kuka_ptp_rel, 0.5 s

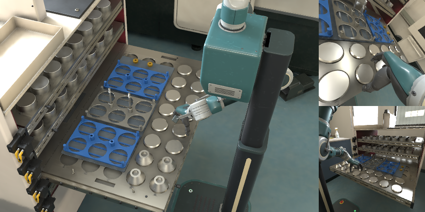R joints -38 12 -30 113 -49 -72 93, 200 -121 55, 1 0 -100, 68 -73 1, 85, tips 15 -3 124, 24 96 125, 6 97 125, -10 40 66, -22 39 60. Torso joints 813. Base. Camera -23 999 1394, 19 -66 -73, -96 -29 1

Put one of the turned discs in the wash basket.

PTP_REL {A1 1.38, A2 -0.17, A3 -0.26, A4 -3.08, A5 -0.19, A6 0.55, A7 1.30}
GRIP(85.0)
